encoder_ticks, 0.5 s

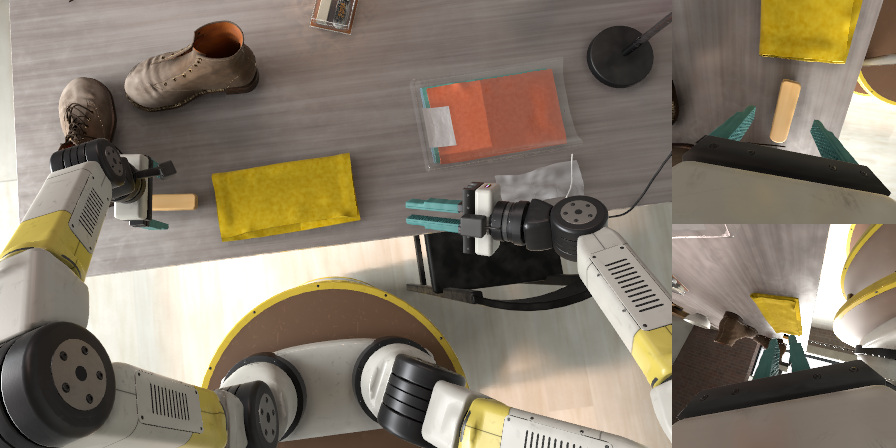R joints 117 26 87 134 27 54 -150, 396 -196 157, 28 78 -55, -90 1 -44, 18. L joints 6 17 -11 116 -8 45 73, 497 290 58, 0 0 -100, -99 10 0, 96. Camera 302 -43 942, 11 -1 -99, -13 -99 0
3377,2340,3042,3571,2357,2664,340,18,2116,2240,1925,3373,1957,2556,2882,96

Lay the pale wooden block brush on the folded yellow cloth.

3374,2342,3040,3571,2357,2664,339,18,2119,2253,1923,3382,1957,2532,2881,96
